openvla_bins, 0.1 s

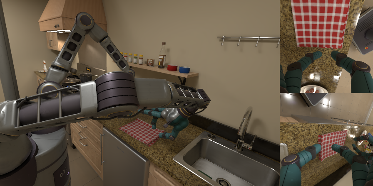R 117 235 914, -47 59 65, -62 -75 24, 35, tips 0 -33 232, 37 164 207, 0 31 235, -37 161 210. L -100 176 1230, -7 94 34, -63 23 -75, 30, tips 0 31 232, 37 -164 207, 0 -28 235, -37 -164 206. Camera 669, 7 -95 -31

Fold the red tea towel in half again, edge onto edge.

129 127 123 128 128 128 45 128 128 128 128 128 128 128 128 128 128 128 128 120 137 129 125 135 130 39 128 128 128 128 128 128 128 128 128 128 128 128
